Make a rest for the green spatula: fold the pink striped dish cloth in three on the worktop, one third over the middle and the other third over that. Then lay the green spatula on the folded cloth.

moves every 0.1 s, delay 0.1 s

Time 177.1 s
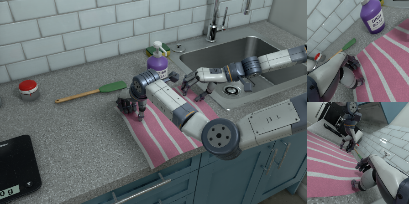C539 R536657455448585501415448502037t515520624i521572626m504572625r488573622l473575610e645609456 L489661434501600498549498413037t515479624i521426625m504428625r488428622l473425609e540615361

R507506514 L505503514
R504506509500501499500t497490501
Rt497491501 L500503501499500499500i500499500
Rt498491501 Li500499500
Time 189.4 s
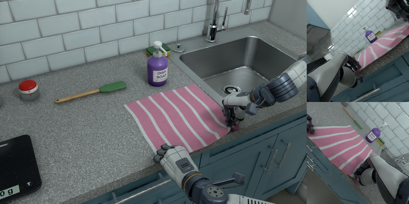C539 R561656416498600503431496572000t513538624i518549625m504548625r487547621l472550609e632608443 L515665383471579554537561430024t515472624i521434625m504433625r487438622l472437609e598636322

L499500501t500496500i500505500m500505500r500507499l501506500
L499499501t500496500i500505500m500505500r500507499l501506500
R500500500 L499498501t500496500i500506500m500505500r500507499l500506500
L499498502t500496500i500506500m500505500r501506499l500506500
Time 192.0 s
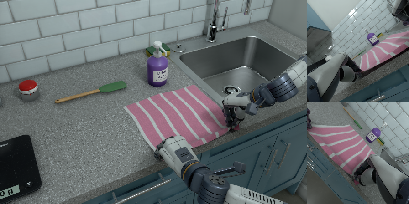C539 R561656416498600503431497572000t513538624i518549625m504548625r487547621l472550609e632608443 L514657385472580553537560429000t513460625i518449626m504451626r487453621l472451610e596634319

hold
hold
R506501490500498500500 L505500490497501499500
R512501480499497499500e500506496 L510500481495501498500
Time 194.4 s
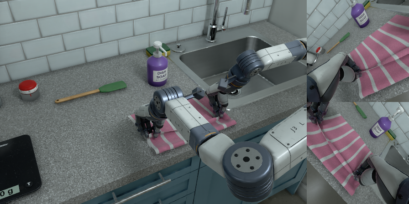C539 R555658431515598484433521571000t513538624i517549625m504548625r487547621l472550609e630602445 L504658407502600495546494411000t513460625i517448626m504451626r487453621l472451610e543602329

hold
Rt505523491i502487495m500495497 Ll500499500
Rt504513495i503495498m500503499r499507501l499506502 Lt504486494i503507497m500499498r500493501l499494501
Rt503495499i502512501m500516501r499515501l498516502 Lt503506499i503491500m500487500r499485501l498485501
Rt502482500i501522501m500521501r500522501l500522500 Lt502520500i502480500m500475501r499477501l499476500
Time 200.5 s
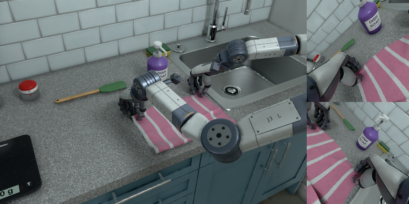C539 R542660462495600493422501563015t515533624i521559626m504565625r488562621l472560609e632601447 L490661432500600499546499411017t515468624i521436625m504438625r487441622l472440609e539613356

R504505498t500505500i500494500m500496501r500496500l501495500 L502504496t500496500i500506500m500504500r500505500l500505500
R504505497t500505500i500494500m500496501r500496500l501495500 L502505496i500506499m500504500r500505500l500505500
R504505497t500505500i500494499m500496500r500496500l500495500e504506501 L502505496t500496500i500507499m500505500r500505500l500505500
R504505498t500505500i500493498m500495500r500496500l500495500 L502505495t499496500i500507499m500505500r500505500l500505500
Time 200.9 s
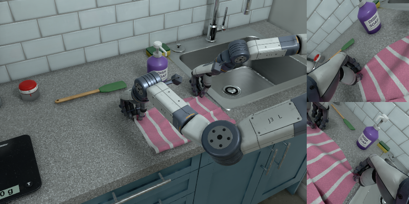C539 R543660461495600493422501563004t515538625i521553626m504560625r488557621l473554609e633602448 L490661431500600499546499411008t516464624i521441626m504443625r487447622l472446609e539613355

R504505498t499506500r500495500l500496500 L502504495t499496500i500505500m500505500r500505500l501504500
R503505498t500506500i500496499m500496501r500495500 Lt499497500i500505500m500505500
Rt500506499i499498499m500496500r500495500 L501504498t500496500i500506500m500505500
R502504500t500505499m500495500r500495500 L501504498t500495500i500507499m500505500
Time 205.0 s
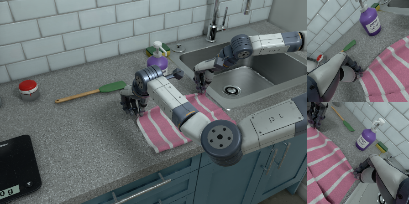C539 R544656460496600492423502563000t514543625i521549625m504553626r488547621l472549609e634600450 L491656429501600498546498411000t517461626i523449626m505453625r487453622l473451609e538611353

hold
hold
hold
hold
R506491490504501503500 L504491490505500502500
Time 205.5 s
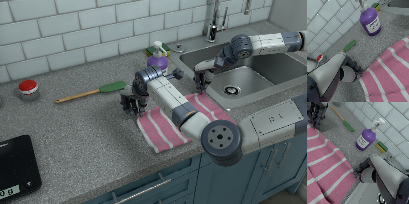C539 R544656460496600492423502563000t514543625i521549625m504553626r488547621l472549609e634600450 L491656429501600498546498411000t517461626i523449626m505453625r487453622l473451609e538611353

R511483480507502505500 L509483481509500504500
R513485477507502504500 L511485479508500504500e502474458
R511494479504502502500 L510493483505500503500
R509498482503501502500 L509497486504500502500e504482476
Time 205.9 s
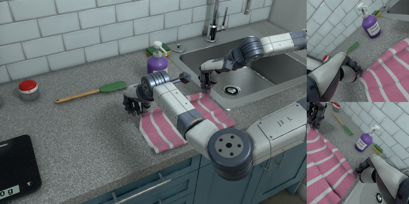C539 R548650453490599501424492565000t513543625i521549625m504553626r488547621l472549609e639599455 L494650422496600508546509412000t517461626i523449626m505453625r487453622l473451609e539601336

R510498482503501502500 L510498486504501501500e509495478
R513499476504501502500 L513500480505501502500e518516477
R516502469505501502500 L514503473506500503500
R517506465506502503500e499513494 L514507467506500503500
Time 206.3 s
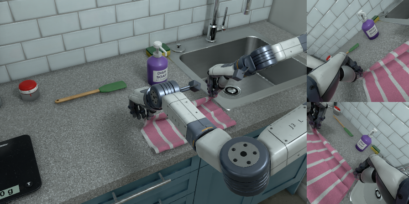C539 R552650445487599506426486565000t513543625i521549625m504553626r488547621l472549609e640600456 L498650416493599514545516412000t517461626i523449626m505453625r487453622l473451609e543602329

R517510466506502504500e498521489 L514511468507500504500
R514514471506502504500e496516489 L512515474508500504500
R511517477506502503500e489498491 L509517480507500504500
R507515485505502502500e487489493 L506515487505500503500
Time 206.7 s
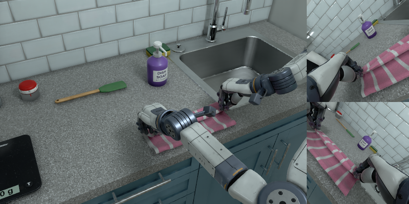C539 R560654430480597516429474566000t513543625i521549625m504553626r488547621l472549609e638606451 L504654402486595527544530416000t517461626i523449626m505453625r487453622l473451609e563616316

R503507494e493492497 L503508494503500501500
R501502500500500500500
L500501500
R500500500
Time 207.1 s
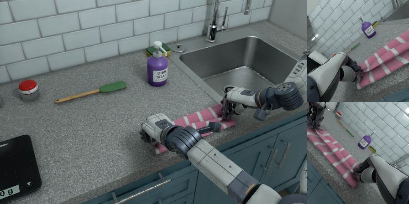C539 R561657427479596520431471566000t513543625i521549625m504553626r488547621l472549609e636604450 L505657400484594531544534417000t517461626i523449626m505453625r487453622l473451609e566617315

hold
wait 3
Rt504519492i499491496m501495497r500502501l499502501 Lt501478491i497511496m500503498r500498500l499498500
Rt502502498i500505501m500505499r499512501l498509501 Lt499494497i498498500m499491500r499488501l497490501
Rt502482500i500518501m500513499r499521501l499520501 Lt499513499i499481501m499481501r499479501l498480501
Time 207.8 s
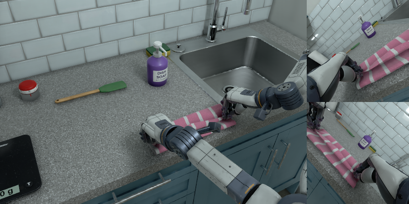C539 R561657427479596520430471566000t513544625i521549625m504553626r488547622l472550609e636604450 L505658400484594530544534417000t516461625i523449626m505453625r487452622l473450609e566617315

Rt501475501i501522500m500516500r500522500l500521500 Lt499520499i500479500m500478500r500478500l500479500
Rt501478500i500519499m500516500r501514499 Lt500521500i499480499r501486499
Rr501508499l501508499 Lt500511500i499490499m500490500r501492499l501491499
Ri499503500l501505499 Lt500503500m500495500l501495499
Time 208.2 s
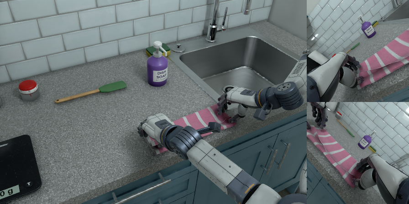C539 R561657427479596520430471566033t515523625i522571626m504570626r487571622l471572610e636604450 L505658400484594530544534417033t515478624i522429626m504431625r487429622l471428610e566617315

Rt500499500 Li500500499
hold
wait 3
L500500499499500500500
R500500499499500499500e501503500 L500499499497500499500
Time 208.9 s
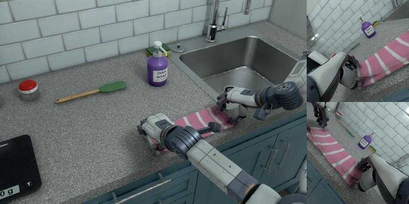C539 R561657427479596520430471566040t515519624i521574626m504574625r488575622l472577609e636604450 L505658400484594530544534417040t515481624i521426625m504426625r488425622l472423609e566617315

R500500499498500497500e503506500 L500499499496500498500
R501500499497500497500e503506500 L500500499496500498500
R501500499497500497500e503506499 L501500499497500498500
R500499498498500497500 L501499499497500498500
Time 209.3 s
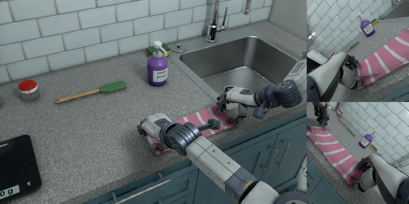C539 R562657427482597517429476567040t515519624i521574626m504574625r488575622l472577609e637607450 L506658399487596525544528415040t515481624i521426625m504426625r488425622l472423609e563616315

R500500499498500498500e502507498 L500499499496500498500
R500500499497500498500e503508499 L500500499496500498500
R501500499497500497500e503507499 L501500499496500498500
R501500498498500497500 L501500499496500498500
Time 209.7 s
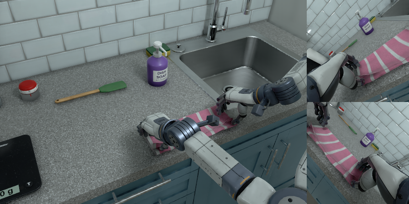C539 R562657426486598513429480567040t515519624i521574626m504574625r488575622l472577609e638609449 L506657399490597520545523414040t515481624i521426625m504426625r488425622l472423609e562614315

R501500498498500498500e501505498 L500500499496500498500
R500499498497500498500e501504499 L500500499496500498500
R500500499497500497500e500501499 L501499499496500498500
R500500499498500497500 L501499499496500498500
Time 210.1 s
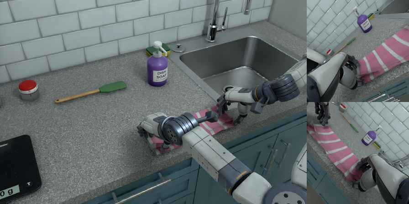C539 R562657425490599509428486568040t515519624i521574626m504574625r488575622l472577609e638611449 L506657398493599514546516413040t515481624i521426625m504426625r488425622l472423609e559612316

R501500498498500498500 L501500499496500498500
R501500498497500498500 L501500499497500498500
R500500499497500497500 L501500499497500498500
R500500499498500497500 L500500499496500498500
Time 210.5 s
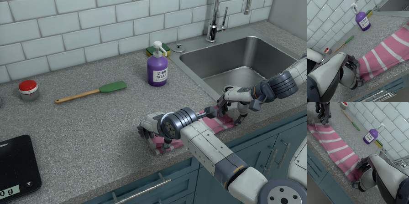C539 R563657425494600505428492569040t515519624i521574626m504574625r488575622l472577609e638610448 L507657397496600508546509412040t515481624i521426625m504426625r488425622l472423609e557610317

R500499498498499497500 L500500498496500498500
R501499498497500497500 L501500498496500498500
R502500497498500498500 L502500497496500499500
R503500495498500498500 L503500495497500499500
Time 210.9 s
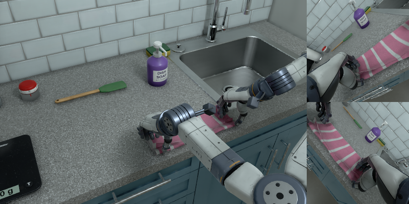C539 R563657424499600501427498569040t515519624i521574626m504575625r488575622l472577609e637610448 L507657396499600502546502411040t515481624i521426625m504426625r488425622l472423609e555608318

R506500489 L506499490
R509500483 L509500483499500499500
R512494483 L509494481500499500500
R514484489500501500500 L506485485502498501500
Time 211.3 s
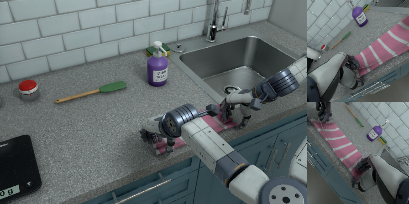C539 R566657419500600500427500569040t515519624i521574626m504575625r488575622l472577609e637610447 L510657392500600500547500411040t515481624i521426625m504426625r488425622l472423609e558609315

R514476496500502500500 L502477491504496502500
R512474502500503499500e499481510 L499473496504495502500e509511500
R509479504e498478510 L498479499503496501500
R504490503e499487506 L499490500
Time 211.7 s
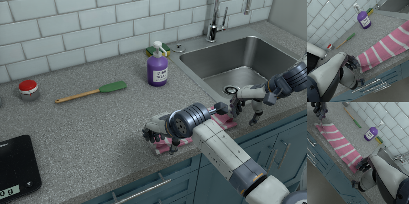C539 R571648417500600500429500571040t515519624i521574626m504575625r488575622l472577609e636606450 L511648387497600505551505414040t515481624i521426625m504426625r488425622l472423609e564612312

R501498501500500500500 L500498500500500500500
hold
hold
R493503507497502497500 L496503508496501498500
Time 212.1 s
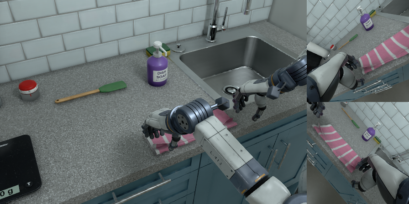C539 R573645417500600500430500571040t515519624i521574626m504575625r488575622l472577609e636603451 L511645387497600506552507415040t515481624i521426625m504426625r488425622l472423609e564613312

R486506514494503495500e498494500 L493506516491501495500
R482507518493504494500e496490500 L491508520489501493500
R482506519493504494500e495493498 L491509520489502493500
R483507517493504494500e495497496 L492509517489502494500
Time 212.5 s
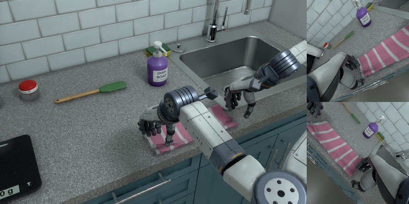C539 R567648423508599492434511574040t515519624i521574626m504575625r488575622l472577609e635600451 L508648394505600493551492414040t515481624i521426625m504426625r488425622l472423609e554606318

R486509514494503495500 L493510514491501495500
R493515506497502497500 L497515507495500498500
R499519499 L500519499
R504515491 L504515491
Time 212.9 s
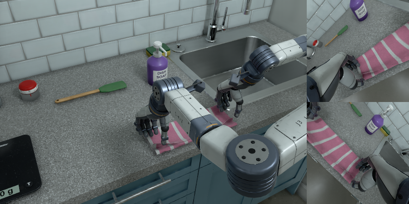C539 R563654427514598484438521575040t515519624i521574626m504575625r488575622l472577609e633601448 L506655397510598481548479415040t515481624i521426625m504426625r488425622l472423609e543595326

R506508487 L507508487
R507505487 L507505487
R506505489 L506505489
R505506491e502509497 L505505490
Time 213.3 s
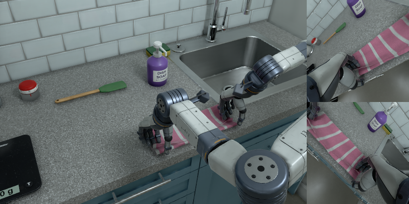C539 R565657422513598484438520576040t515519624i521574626m504575625r488575622l472577609e633603448 L509658392510598482549479415040t515481624i521426625m504426625r488425622l472423609e548601322

R504505492e503511497 L504505492
R503503495 L502503495
hold
hold
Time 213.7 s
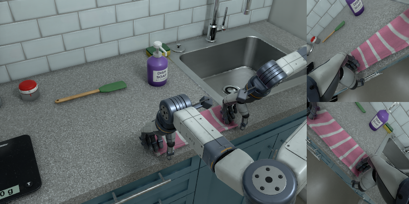C539 R567659420513598485438520576040t515519624i521574626m504574625r488575622l472577609e634606447 L510659390510598482549480415040t515481624i521426625m504426625r488425622l472423609e550603320

hold
R501490498 L502490498
R503478496 L503478496
R505472498 L501472498
R507472503500500501500e501477511 L498471503501500501500
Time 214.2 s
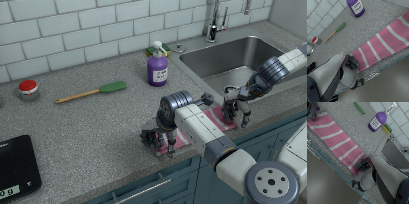C539 R567653418513598484438520576040t515519624i521574626m504574625r488575622l472577609e633603448 L511653389510598482549480415040t515481624i521426625m504426625r488425622l472423609e551603319

R513469512502500502500e506465519 L493467511505498503500
R519466519504501503500e515461525 L489462518508497506500
R523464523504502503500e520463524 L486459522508496507500
R524463526504501503500e524461523 L485459525508496507500
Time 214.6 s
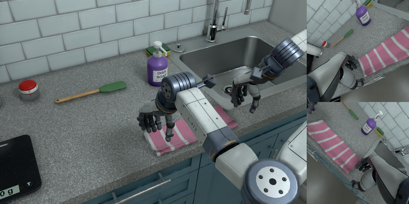C539 R574638425509599488438515577040t515519624i521574626m504574625r488575622l472577609e639587458 L507638395504599491552490415040t515481624i521426625m504426625r488425622l472423609e547600322

R524465528504501503500e528467520 L484462526509496507500
R526465530504501503500e532473518 L483464528509495507500
R527468531504501502500e535482517 L483469529507495508500
R527470532504500502500 L483473531506494509500
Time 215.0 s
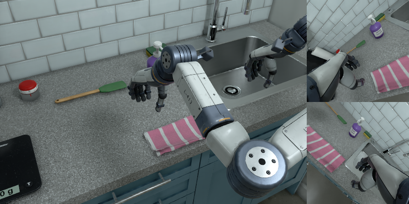C539 R585623437504600494439507579040t515519624i521574626m504574625r488575622l472577609e653575466 L499622407494600503558506419040t515481624i521426625m504426625r488425622l472423609e541592328

R527473534504500502500 L483477532506493508500
R528475535504500502500 L483481533506493508500
R528475536504500503500 L483483533506494508500
R528476536503500503500 L483484533506494508500
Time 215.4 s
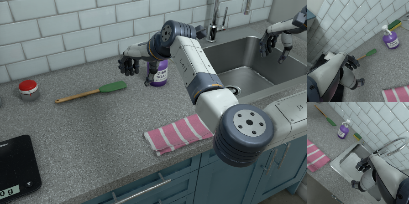C539 R597611453500600500439500579040t515519624i521574626m504574625r488575622l472577609e673571471 L491612421481598510564520426040t515481624i521426625m504426625r488425622l472423609e536578336

R528476536503500502500 L482484534505493508500e493472529
R527477535504500502500 L483484533505493508500
R523480529503500502500 L486487529505495507500
R518484523502500502500 L489489522504496505500
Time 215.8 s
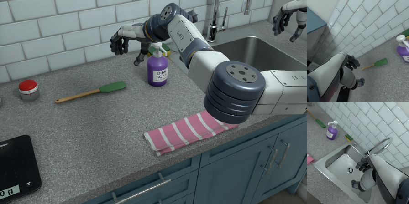C539 R609600469496600505439493579040t515519624i521574626m504574625r488575622l472577609e691570471 L483604436468594514568533435040t515481624i521426625m504426625r488425622l472423609e534567349

R510491513 L493495512502498503500
hold
hold
L500500499
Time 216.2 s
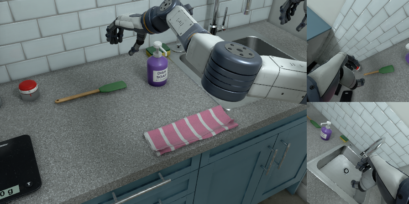C539 R612597473494600506439491579040t515519624i521574626m504574625r488575622l472577609e694570470 L480602441465592516568537437040t515481624i521426625m504426625r488425622l472423609e534566352

Lt508508500i500492500m500493500r500493500l502498500
Lt507516501i500491501m500491502r501491501l502495500
Lt506515501i500491501m500491502r501491501l502492499
Lt506518499i500491500m500491501r500491500l501492499
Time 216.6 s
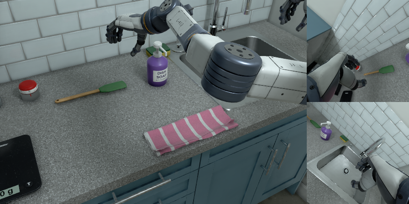C539 R612597473494600507439491579040t515519624i521574626m504574625r488575622l472577609e694570470 L480602440464592516568537437059t522492625i521418626m504418627r488418622l474419609e534566352

Lt506518497i500491500m500490501r499491500l500492498
Lt506518496i500491499m500490500r499491499l499492498
Lt506515495i500491499m500490500r499491499l498492498
Lt507513494i500491498m500490499r500491499l498492498
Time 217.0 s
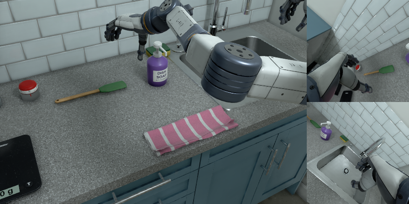C539 R612597473494600507439491579040t515519624i521574626m504574625r488575622l472577609e694570470 L480602440464592516568537437093t529515622i521407625m504406627r487406622l474408607e534566352

Lt507512493i500493499m500490499r500491498l498493497
Lt506509494i500495499m500490498r500491498l498493497
Lt505505496i500497499m500490498r499491498l498493496
Lt502502499i500497500m500490498r499492498l499494497
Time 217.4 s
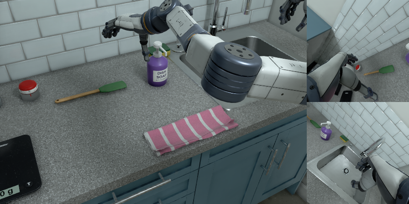C539 R612597473494600507439491579040t515519624i521574626m504574625r488575622l472577609e694570470 L480602440464592516568537437096t538528614i521398624m504393626r487394620l471399603e534566352

Lt502501499m500492498r499493498l499495498
Lt503501499i500498500r500495499
R500503500e499503500 L500503500t506502497i501495498r500496499l499496497e500503500
R500509500e499508500 L500509500i501494498r500497499l499496497e500508500
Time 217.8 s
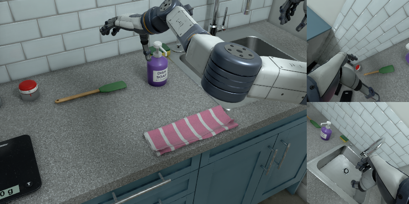C539 R612597473494600507439491579040t515519624i521574626m504574625r488575622l472577609e694570470 L480602440464592516568537437096t542529614i521394624m504383624r486385618l470392600e534566352

R500514500e499514500 L500515500t507500498i500496499r500496499l499497498e500515500
R500519500e500518500 L500519500e500519500
R500524500e500521500 L500523500t506499499i500497498r500497499l499498498e500520500
R500523500e500521500 L500523500t507499498l500499499e500520500
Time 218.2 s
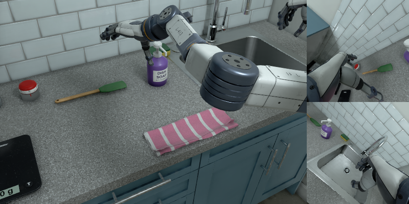C539 R612603473495600507439491579040t515519624i521574626m504574625r488575622l472577609e694576470 L480608440465592516568537437096t549529611i522389622m504383624r486381617l469389598e534571352

R500522500e500521500 L500522500t508500497e500521500
R500521500e499520500 L500521500t508500497r500499500l499497498e500521500
R500519500e499519500 L500519500t507500497l499497498e500520500
R500519500e499519500 L500518500t508501495e500519500
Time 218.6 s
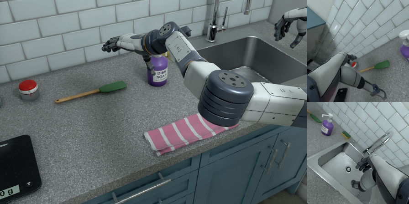C539 R612614473494600507439491579040t515519624i521574626m504574625r488575622l472577609e694585470 L480619440464592516568537437096t558527609i522390622m504383624r486379616l469390599e534581352

R500518500e499519500 L500518500t509502494e500519500
R500520500e500519500 L500520500t508500495e500519500
R500519500e500518500 L500519500t507500496e500518500
R500517500e500517500 L500518500t507501495e500517500
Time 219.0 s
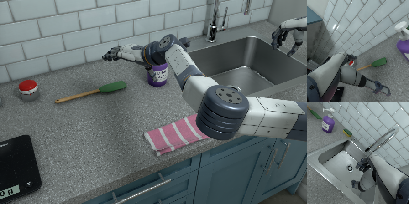C539 R612623473495600507439491579040t515519624i521574626m504574625r488575622l472577609e694596470 L480628440464592516568537437096t571525604i522390622m504383624r486379616l468388597e534591352

R500516500e499517500 L500516500t506501495e500517500
R500516500e499517500 L500516500t507503492e500517500
R500517500e500517500 L500517500t507502492e500517500
R500518500e500517500 L500518500e500517500
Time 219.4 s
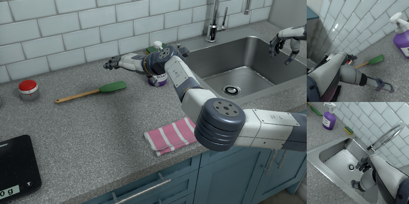C539 R612630473494600507439491579040t515519624i521574626m504574625r488575622l472577609e694603470 L480635440464592516568537437096t580525597i522390622m504383624r486379616l468388597e534599352

R500517500e500516500 L500517500t503499498e500517500
R500515500e499516500 L500515500t502498499e500516500
R500515500e499515500 L500515500t502498499e500516500
R500516500e500516500 L500516500t502498499e500516500
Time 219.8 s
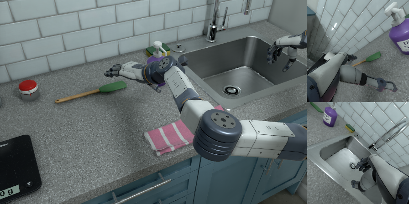C539 R612638473494600507439491579040t515519624i521574626m504574625r488575622l472577609e694610470 L480643440464592516568537437096t584523594i522390622m504383624r486379616l468388597e534606352

R500513500e500514499 L500513500t503498500e501515500
R500507500e499511499 L500507500e501512500
R500502500 L500502500t503500497
Lt506503492
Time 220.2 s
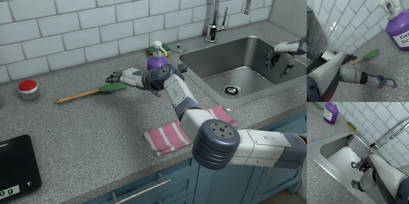C539 R612642473495600507439491579040t515519624i521574626m504574625r488575622l472577609e694615470 L480647440465592516568537437096t588519595i522390622m504383624r486379616l468388597e534611352

Lt505502493
Lt504502494
Lt505502492
L502500493t505499494
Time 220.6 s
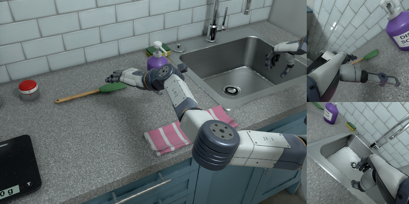C539 R612642473494600507439491579040t515519624i521574626m504574625r488575622l472577609e694615470 L480647440464592516568537437096t594520586i522390622m504383624r486379616l468388597e534611352

L504500479t505498495
L507500466t504498495
L509501459t505498494l500501500
L509501456t504499494
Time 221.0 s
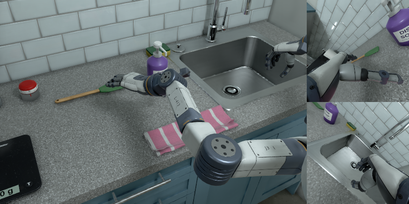C539 R612642473494600507439491579040t515519624i521574626m504574625r488575622l472577609e694615470 L482647432464592516568538437096t600517580i522390622m504383624r486379616l468388597e535616343

L509501456t503499496
L509501459t504498495l501502502
L507501466t504498495e514531482
L504500476t504498493l501501501
